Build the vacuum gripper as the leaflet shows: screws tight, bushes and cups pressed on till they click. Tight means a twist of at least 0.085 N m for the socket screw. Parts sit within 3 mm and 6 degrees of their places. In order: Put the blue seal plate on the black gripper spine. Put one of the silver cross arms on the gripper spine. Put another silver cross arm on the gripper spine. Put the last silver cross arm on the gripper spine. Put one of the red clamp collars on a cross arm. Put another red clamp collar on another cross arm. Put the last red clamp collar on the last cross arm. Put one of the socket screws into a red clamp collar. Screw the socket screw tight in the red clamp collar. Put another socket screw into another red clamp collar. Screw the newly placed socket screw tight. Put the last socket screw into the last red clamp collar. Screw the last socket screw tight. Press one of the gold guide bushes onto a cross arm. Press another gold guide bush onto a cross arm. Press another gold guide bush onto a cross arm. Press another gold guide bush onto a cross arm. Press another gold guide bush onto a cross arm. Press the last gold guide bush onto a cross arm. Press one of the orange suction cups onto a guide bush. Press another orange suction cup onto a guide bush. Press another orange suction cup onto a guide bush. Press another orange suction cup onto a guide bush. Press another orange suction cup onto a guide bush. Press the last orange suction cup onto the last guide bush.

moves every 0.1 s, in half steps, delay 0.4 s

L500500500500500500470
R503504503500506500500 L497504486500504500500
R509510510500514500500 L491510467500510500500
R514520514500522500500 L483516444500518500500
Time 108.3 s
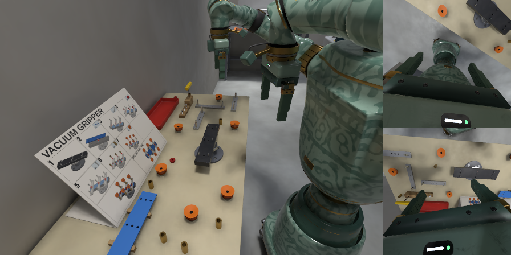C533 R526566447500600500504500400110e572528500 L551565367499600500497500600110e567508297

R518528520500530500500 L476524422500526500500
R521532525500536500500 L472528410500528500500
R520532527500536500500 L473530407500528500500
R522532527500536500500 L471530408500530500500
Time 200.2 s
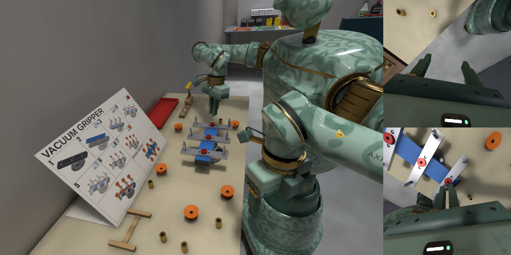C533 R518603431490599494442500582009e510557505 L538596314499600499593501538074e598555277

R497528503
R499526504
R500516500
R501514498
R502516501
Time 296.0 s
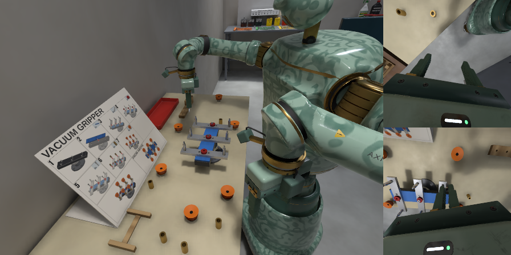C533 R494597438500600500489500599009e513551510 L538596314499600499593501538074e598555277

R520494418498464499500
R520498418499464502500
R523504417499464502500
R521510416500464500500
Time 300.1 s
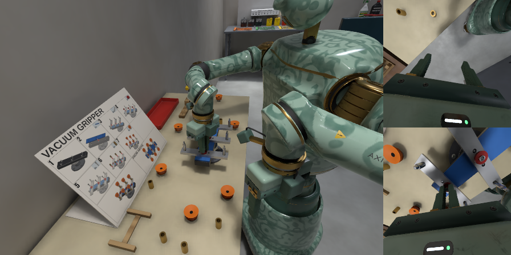C533 R506615387499600500579501562009e506568459 L538596314499600500593501538074e598555277

R505504504499560497500
R505504504499520497500
R507504505501504498500
hold
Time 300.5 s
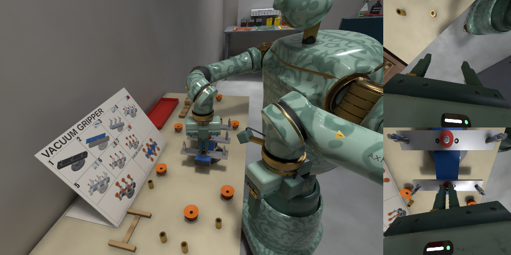C533 R506615387499600500599501488009e507573459 L538596314500600500593501538074e598555277

R507504505503500499510
hold
hold
R502500501
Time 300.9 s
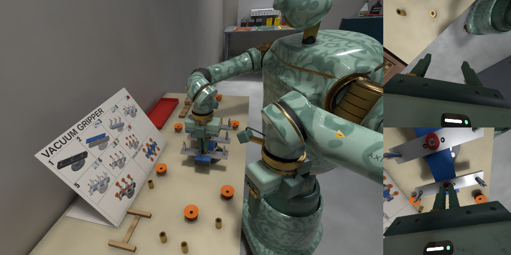C533 R506615387499600500596501470009e507575458 L538596314499600500593501538074e598555277

R500500500500498500500
R498498499500486500500
R496496499500466500500
R498496499501434498500
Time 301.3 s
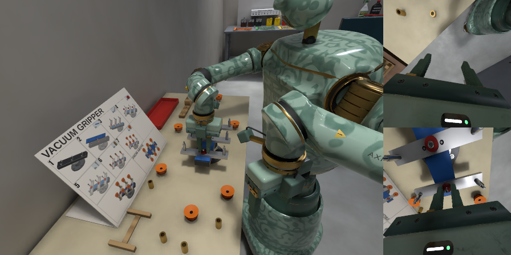C533 R507615387499600500596501470019e507575458 L538596314499600500593501538074e598555277

R497496501501408498500
R499498502500398500500
R502500501502396501500
R502498501503394499500
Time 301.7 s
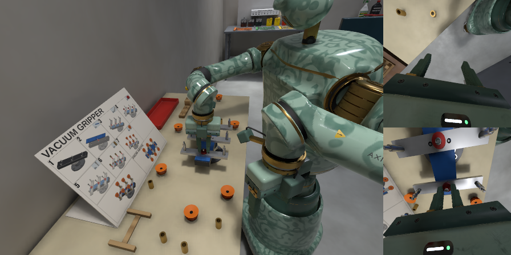C533 R506615387499600500600501490019e507573458 L538596314499600500593501538074e598555277

R500498500501394498500
R500498500500396500500e498480499
R500498500500396500500
R502498501501394498500
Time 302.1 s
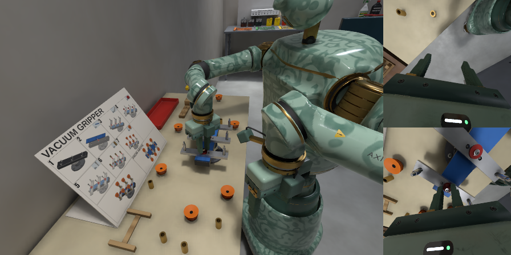C533 R506615387499600501577500564019e506567459 L538596314499600500593501538074e598555277

R502498501503394499500
R500498500500396500500
R500498500500396500500
R501500503500394500500
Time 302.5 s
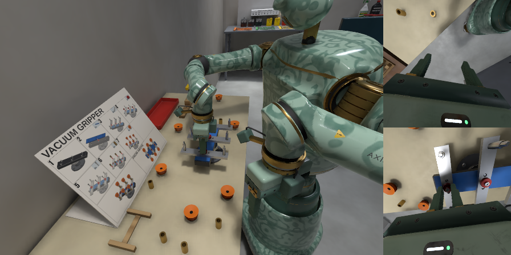C533 R506615387500600500507500600019e505562460 L538596314499600500593501538074e598555277

R502500501501394498500e501486503
R500498500503396499500
R500498500502396501500
R502498501500394500500
